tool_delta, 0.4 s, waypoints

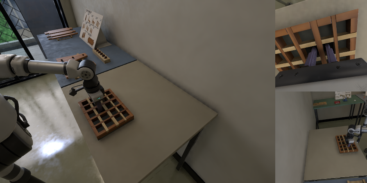R -207 515 457, 0 100 0, -59 0 81, 28. Base. Camera 542, -1 67 74, 100 1 0

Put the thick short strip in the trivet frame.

R499499473 B500500500
